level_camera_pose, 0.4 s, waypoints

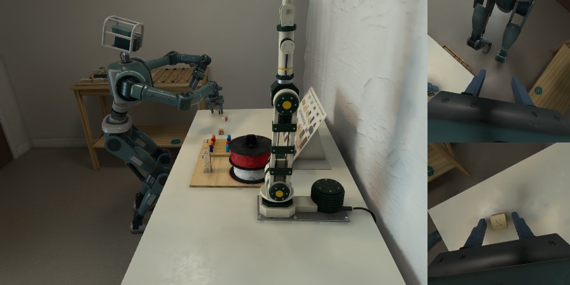R -25 766 2052, 11 94 31, 95 0 -32, 56. L -193 633 2215, -52 82 -23, -40 0 91, 56. Base. Camera 786, -3 44 90, 100 6 0
R494692763511594531595500468056 L452658804448582477460500591056 B500500500

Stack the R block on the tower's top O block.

R494692763511594531595499468016
